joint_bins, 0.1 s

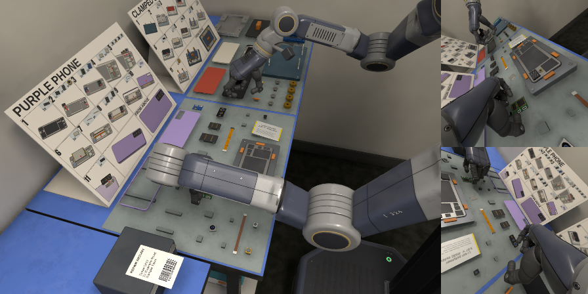R joints 57 44 -66 91 53 -71 -18, 531 -227 68, 0 0 -100, 84 55 0, 26, tips 16 18 106, 17 75 107, 6 44 75, -10 40 66, -21 39 60. L joints -3 41 7 57 32 -97 -87, 547 99 11, 0 1 -100, -1 100 1, 24, tips 16 -20 106, 16 -75 108, 7 -43 74, -10 -40 65, -21 -39 60. Torso joints 580. Base. Camera 346 537 636, 23 -67 -71, -95 -30 -3

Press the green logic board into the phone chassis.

128 128 128 128 128 128 128 69 128 128 128 128 128 128 128 128 128 128 128 128 128 128 128 128 128 128 127 129 129 126 64 128 128 128 128 128 128 128 128 128 128 128 128 128 128 128 128 128 128 128
